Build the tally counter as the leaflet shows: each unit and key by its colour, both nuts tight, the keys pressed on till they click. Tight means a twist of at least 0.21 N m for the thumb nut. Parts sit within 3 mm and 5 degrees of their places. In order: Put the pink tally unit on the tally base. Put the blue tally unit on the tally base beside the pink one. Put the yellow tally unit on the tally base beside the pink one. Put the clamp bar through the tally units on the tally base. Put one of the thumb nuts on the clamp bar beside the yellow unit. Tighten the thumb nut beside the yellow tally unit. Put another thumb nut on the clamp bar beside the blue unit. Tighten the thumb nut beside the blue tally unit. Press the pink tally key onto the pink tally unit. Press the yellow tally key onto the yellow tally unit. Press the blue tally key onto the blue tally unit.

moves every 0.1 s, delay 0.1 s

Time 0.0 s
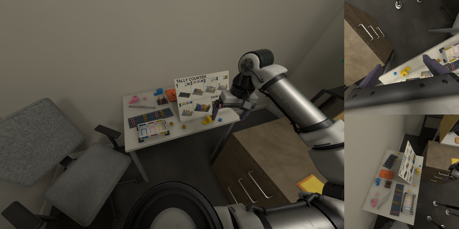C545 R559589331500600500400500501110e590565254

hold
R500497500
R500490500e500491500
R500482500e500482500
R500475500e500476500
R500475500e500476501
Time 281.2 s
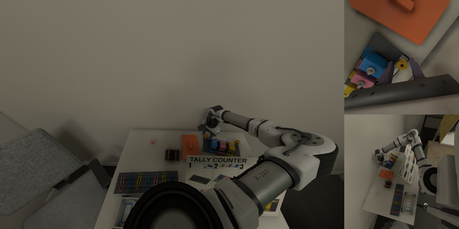C544 R561666362500600500429500571042e585567284

R500500500500449500500
R500500500500467499500
R500500500500487499500
hold
hold
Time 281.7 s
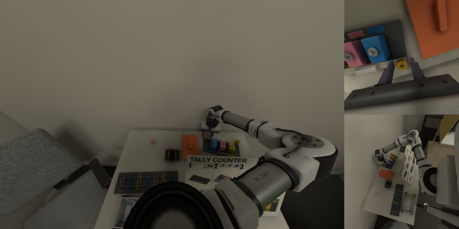C544 R561666362500600500402500520042e585569284

R500500501499500501500
R499500501499500501460
R499500501500500500460
R500500500500500500460
hold
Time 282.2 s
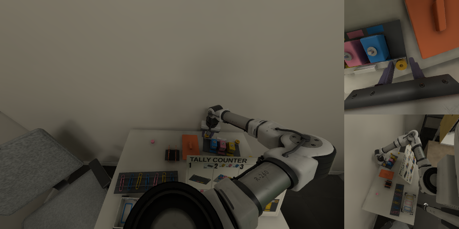C545 R560667361500600500402500520034e583570283

R500500500500500500473
hold
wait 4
R500500500500515500500
R500500500500529500500
R500500500500536500500
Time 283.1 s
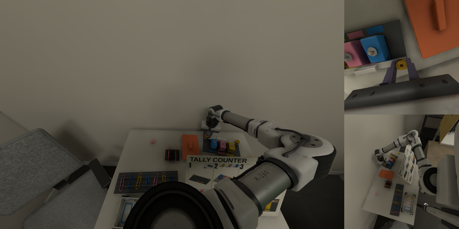C544 R561666362500600500404500527027e585569284

R500500500500536500500
R500500500500536500500
R500500500500536500500
R500500500500537500500
R500500500500537500500
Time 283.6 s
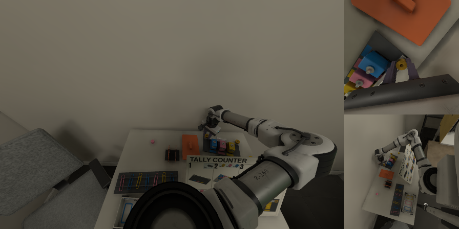C544 R561666362500600500439500579027e585567285

R500500500500536500500
R500500500500536500500
R500500500499536500500
R500500500499534500500
R500500500500522500500
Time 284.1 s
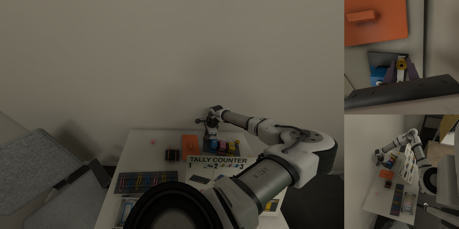C545 R560667361499600500507500600027e582566284

R500500500500509500500
hold
hold
R500500500500514500500
R500500500500526500500
